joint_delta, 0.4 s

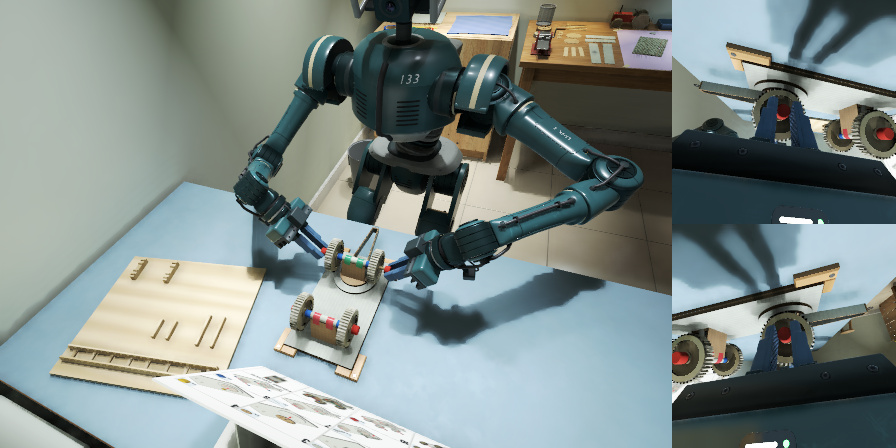R joints 48 17 -39 89 80 -88 -49, 474 11 70, -11 70 -71, -99 -15 1, 17. L joints 62 65 -70 106 113 -57 -54, 451 185 69, 10 -70 -71, 99 15 0, 17. Torso joints 335. Base. Camera 921 402 712, -58 -43 -69, -53 84 -9

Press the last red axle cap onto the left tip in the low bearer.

R503496495499495500504483 L501496499505494503509483 B500500500
